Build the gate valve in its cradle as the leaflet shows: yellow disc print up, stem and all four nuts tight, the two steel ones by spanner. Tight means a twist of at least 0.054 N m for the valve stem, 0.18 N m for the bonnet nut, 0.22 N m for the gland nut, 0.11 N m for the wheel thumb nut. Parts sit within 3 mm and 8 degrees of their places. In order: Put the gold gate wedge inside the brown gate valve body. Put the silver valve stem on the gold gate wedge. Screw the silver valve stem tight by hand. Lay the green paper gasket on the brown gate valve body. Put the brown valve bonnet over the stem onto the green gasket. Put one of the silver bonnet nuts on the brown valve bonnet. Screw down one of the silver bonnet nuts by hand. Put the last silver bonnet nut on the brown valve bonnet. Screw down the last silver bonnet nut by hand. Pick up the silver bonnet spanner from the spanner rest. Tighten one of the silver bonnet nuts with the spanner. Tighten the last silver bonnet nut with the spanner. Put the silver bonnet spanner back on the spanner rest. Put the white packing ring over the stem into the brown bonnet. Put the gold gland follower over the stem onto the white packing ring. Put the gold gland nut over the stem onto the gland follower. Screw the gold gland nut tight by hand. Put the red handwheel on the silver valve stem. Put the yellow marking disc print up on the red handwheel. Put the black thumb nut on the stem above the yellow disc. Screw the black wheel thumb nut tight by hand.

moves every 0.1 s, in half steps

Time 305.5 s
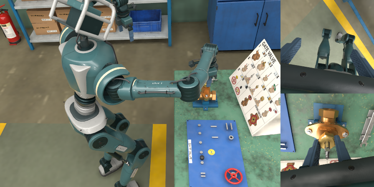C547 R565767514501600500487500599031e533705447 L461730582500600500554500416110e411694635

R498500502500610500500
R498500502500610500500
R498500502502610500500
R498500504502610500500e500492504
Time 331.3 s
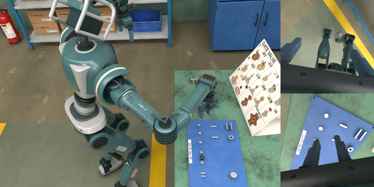C547 R554769460500600500585500553032e505714403 L461730582500600500554500416110e411694635

R483548403500528500500
R485548404500526500500e435518466
R483548405500526500500e435518468
R483548405500528500500e439516474
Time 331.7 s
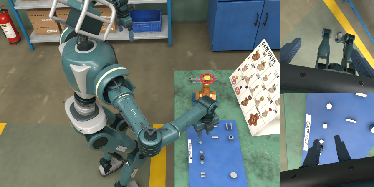C547 R551780439500600500594500534032e491718394 L461730582500600500554500416110e411694635

R483548411500526500500
R487548424498522500500
R492544456498514500500
R497538484
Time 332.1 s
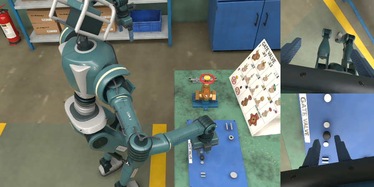C547 R548790423500600500598500519032e483719391 L461730582500600500554500416110e411694635

R500522498500500500500
hold
hold
hold
hold
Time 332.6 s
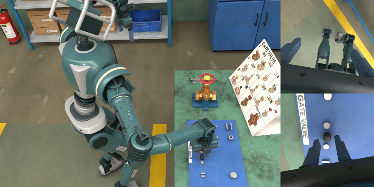C547 R548793423500600500598500519032e483718391 L461730582500600500554500416110e411694635

R500510502
R498522502
R500526500
R502522500
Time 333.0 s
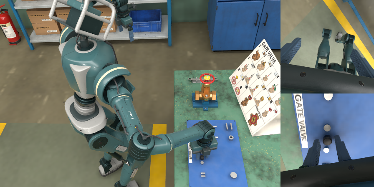C547 R548797423500600500598500519032e484718391 L461730582500600500554500416110e411694635

R502512500
hold
hold
R500500500500502500468
hold
